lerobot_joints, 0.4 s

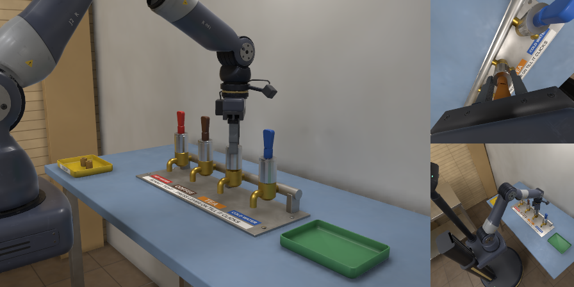R joints -1 49 72 0 61 -135, 586 4 132, -1 0 -100, -70 -71 1, 38. Torso joints 531. Base. Camera -41 -728 360, 60 77 -22, 79 -61 0
{"j1.pos": -0.5, "j2.pos": 48.5, "j3.pos": 71.5, "j4.pos": -0.2, "j5.pos": 60.6, "j6.pos": -134.9, "grip.pos": 35, "t1.pos": 530.9, "forward.pos": 0.0, "left.pos": 0.0, "turn_left.pos": 0.0}

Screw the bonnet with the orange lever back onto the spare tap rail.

{"j1.pos": -0.6, "j2.pos": 48.3, "j3.pos": 71.7, "j4.pos": -0.3, "j5.pos": 60.4, "j6.pos": -128.7, "grip.pos": 26, "t1.pos": 530.6, "forward.pos": 0.0, "left.pos": 0.0, "turn_left.pos": 0.0}
